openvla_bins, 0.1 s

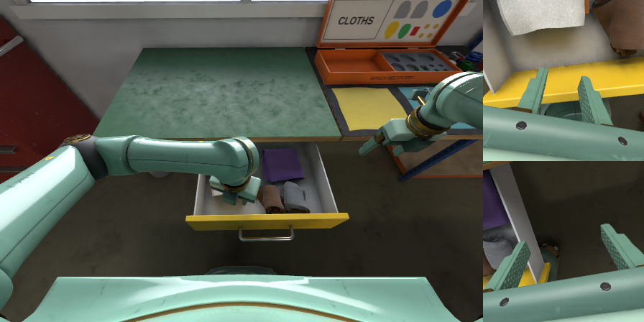R 401 -28 503, 0 42 91, 100 0 0, 90. L -15 105 497, 0 52 86, 94 29 -17, 40. Base. Head 0 57. Camera 1280, 0 -54 -84

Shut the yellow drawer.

128 128 128 128 128 128 209 125 133 125 128 134 136 99 128 128 128 128 128
